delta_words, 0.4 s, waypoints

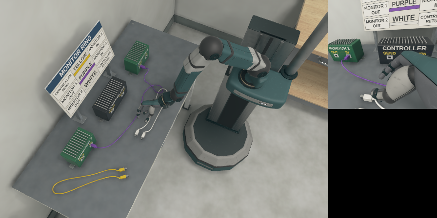R -70 1351 636, -38 68 -62, -85 0 52, 15, tips 15 26 124, 16 69 126, 7 43 74. Base. Camera 1454, 3 89 46, 100 -3 0

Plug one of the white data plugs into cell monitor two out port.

R left 32 down 78 near 33 ccw 2t501500500i500500500m500500500 B500500500
